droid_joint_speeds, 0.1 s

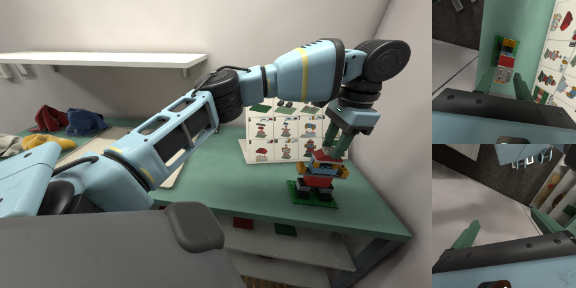R joints 33 119 48 123 -36 108 -125, 270 -310 326, 0 0 -100, 0 100 0, 110. L joints 136 30 -88 67 98 -104 1, 621 237 180, 0 1 -100, 60 80 1, 43. Torso joints 345. Base. Head 60 33. Camera 179 78 426, 41 73 -55, 87 -49 0

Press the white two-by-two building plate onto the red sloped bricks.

[0.00, 0.00, 0.00, 0.00, 0.00, 0.00, 0.00, 0.00, 0.04, -0.02, 0.02, -0.05, 0.01, -0.05, -0.02, 0.62, 0.000, 0.000, 0.000, 0.00, 0.00, 0.00]
